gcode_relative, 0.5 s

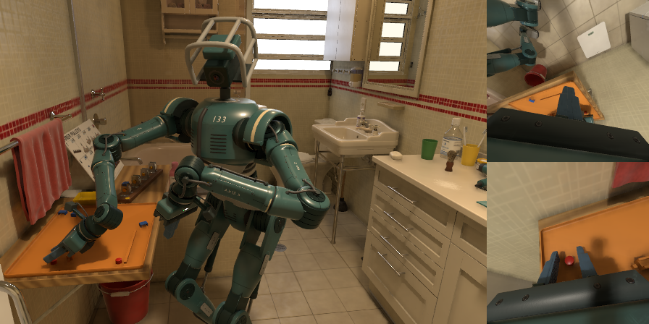R 610 -138 34, 56 -60 -57, -73 -68 0, 34. L 420 163 137, 4 -40 -91, 100 9 0, 0. Base. Camera 905 828 590, -73 -62 -30, -65 76 2

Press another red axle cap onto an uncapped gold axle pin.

T1 G91 G1 X-0.6 Y0.1 Z-8.3 A0.0 B0.0 C0.0 S8.9
